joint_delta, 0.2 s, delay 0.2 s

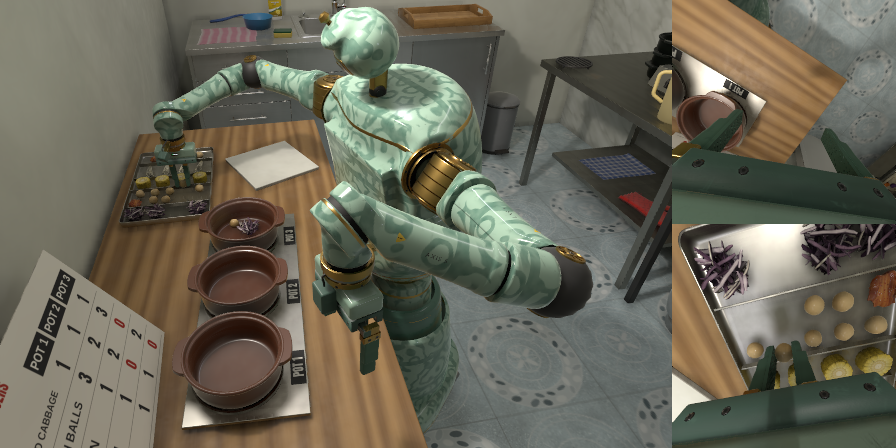R joints 107 73 -109 89 -115 90 -85, 490 -488 44, 1 0 -100, 96 -28 1, 22. L joints 137 81 -101 113 159 -141 88, 400 421 253, 0 0 -100, 0 100 0, 110. Torso joints 244. Base. Camera 613 823 794, -35 -72 -60, -89 45 -1

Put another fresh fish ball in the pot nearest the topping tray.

R584509523582453637520498 L500500500499500500499500 B500500500
